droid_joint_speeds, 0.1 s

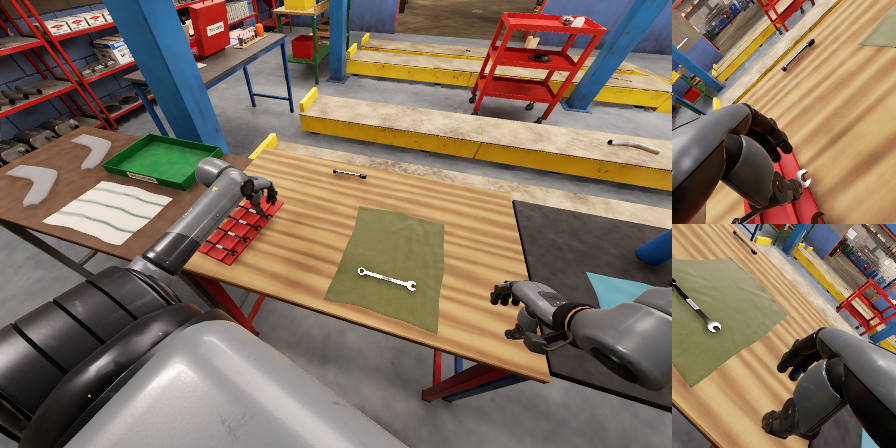R joints 64 87 -80 126 -122 40 -135, 455 -161 144, 0 0 -100, 91 42 0, 50, tips 17 13 124, 27 80 125, 6 80 124, -16 80 121. L joints -13 44 15 106 45 -62 3, 476 526 85, 0 0 -100, -100 -10 0, 32, tips 17 -23 123, 26 -71 124, 6 -71 124, -13 -40 67. Torso joints 780. Base. Camera 116 40 651, 55 34 -76, 52 -85 0

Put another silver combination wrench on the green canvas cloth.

[0.00, 0.01, 0.00, 0.01, 0.00, 0.00, 0.00, 0.48, 0.000, 0.000, 0.000, 0.000, 0.000, 0.000, 0.000, 0.000, 0.000, 0.000, 0.000, 0.000, 0.22, 0.20, 0.11, -0.67, 0.44, 0.16, -0.55, 0.66, 0.000, 0.000, 0.000, 0.000, 0.000, 0.000, 0.000, 0.000, 0.000, 0.000, 0.000, 0.000, 0.000, 0.000, 0.000, 0.00]
